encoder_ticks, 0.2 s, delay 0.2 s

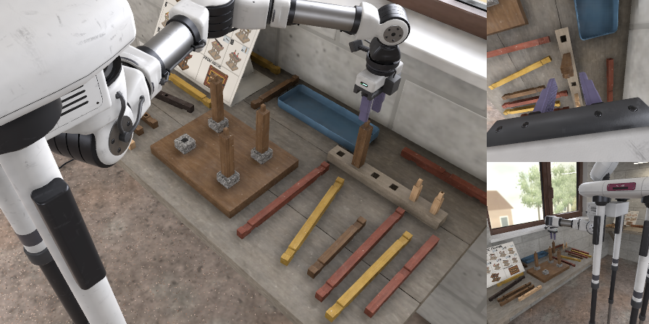R joints -24 94 98 74 84 83 41, 844 -129 207, 0 0 -100, 100 1 0, 40. Torso joints 689. Base. Camera 35 -552 925, 48 51 -72, 72 -69 -1
1772,3117,3167,2887,3002,2996,2512,40,689,0,0,2048

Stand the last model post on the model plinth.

1773,3105,3176,2885,3013,2980,2512,40,689,0,0,2048
